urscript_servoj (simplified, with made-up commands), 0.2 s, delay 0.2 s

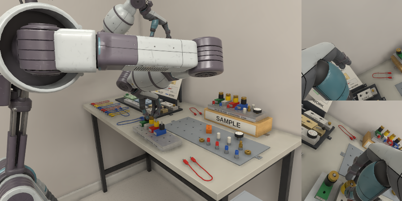R joints 98 26 -108 123 -145 91 -66, 559 41 948, 6 0 -100, 99 -15 6, 15, tips 21 39 153, 34 74 154, 8 76 154. L joints 91 35 -45 102 52 -105 45, 752 159 1326, 0 0 -100, -100 0 0, 119, tips 22 14 152, 30 -130 154, 6 -130 154. Torso joints 534. Camera -126 -869 1372, 58 76 -29, 78 -62 -7
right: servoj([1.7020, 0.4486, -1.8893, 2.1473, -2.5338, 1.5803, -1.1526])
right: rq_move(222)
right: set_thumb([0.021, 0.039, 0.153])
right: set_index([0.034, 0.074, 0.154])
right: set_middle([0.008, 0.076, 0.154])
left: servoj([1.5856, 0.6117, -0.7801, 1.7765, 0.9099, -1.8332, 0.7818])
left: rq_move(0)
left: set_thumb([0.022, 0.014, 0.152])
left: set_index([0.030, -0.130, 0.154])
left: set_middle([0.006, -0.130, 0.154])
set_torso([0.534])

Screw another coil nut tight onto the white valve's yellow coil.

right: servoj([1.7011, 0.2215, -1.8546, 1.8920, -2.0637, 1.9805, -0.4205])
right: rq_move(254)
right: set_thumb([0.022, 0.048, 0.151])
right: set_index([0.033, 0.069, 0.153])
right: set_middle([0.009, 0.072, 0.152])
left: servoj([1.5834, 0.6128, -0.7797, 1.7781, 0.9100, -1.8320, 0.7826])
